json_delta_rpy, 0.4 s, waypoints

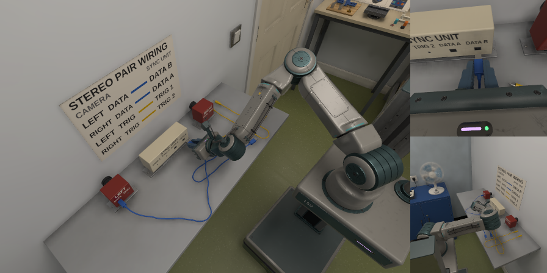R 310 -523 61, 12 -81 -58, -99 -14 0, 15. Base. Camera 630 -76 821, -40 -46 -80, -72 70 -4

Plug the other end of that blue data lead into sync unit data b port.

{"arm": {"position": {"x": 3.2, "y": -17.3, "z": 0.0}, "rotation": {"roll": 0.0, "pitch": 0.0, "yaw": -0.5}, "grip": 0.00}}
